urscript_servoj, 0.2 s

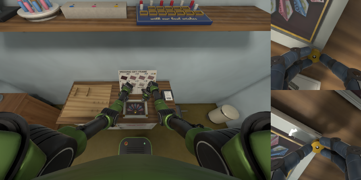R joints -6 24 54 32 -98 59, 566 -116 866, 1 -4 -100, 59 -81 4, 12, tips 0 -15 144, 12 15 145, -12 15 146. L joints -17 25 52 -30 -100 -53, 568 123 865, 0 -5 -100, -32 95 -4, 12, tips 0 15 144, 12 -17 146, -12 -12 146. Torso joints 794. Base. Head 0 57. Camera 127 1 1786, 53 0 -85, 0 -100 0
servoj([-0.1108, 0.4142, 0.9457, 0.5540, -1.7032, 1.0299]) # right
rq_move(230) # right
set_thumb([0.000, -0.015, 0.144]) # right
set_index([0.012, 0.015, 0.145]) # right
set_middle([-0.012, 0.015, 0.146]) # right
servoj([-0.3049, 0.4349, 0.9112, -0.5190, -1.7410, -0.9259]) # left
rq_move(230) # left
set_thumb([0.000, 0.015, 0.144]) # left
set_index([0.012, -0.017, 0.146]) # left
set_middle([-0.012, -0.012, 0.146]) # left
set_torso([0.794])
set_base([0.000, 0.000, 0.0000])
set_head([-0.0016, 1.0011])

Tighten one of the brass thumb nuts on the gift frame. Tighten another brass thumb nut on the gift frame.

servoj([-0.0959, 0.3643, 1.0232, 0.6205, -1.5853, 1.2429]) # right
rq_move(255) # right
set_thumb([0.000, 0.006, 0.134]) # right
set_index([0.012, 0.000, 0.139]) # right
set_middle([-0.012, -0.001, 0.139]) # right
servoj([-0.3249, 0.3808, 0.9968, -0.6039, -1.6501, -1.1248]) # left
rq_move(255) # left
set_thumb([0.000, -0.006, 0.133]) # left
set_index([0.012, 0.001, 0.139]) # left
set_middle([-0.012, 0.003, 0.139]) # left
set_base([0.000, 0.000, 0.0003])
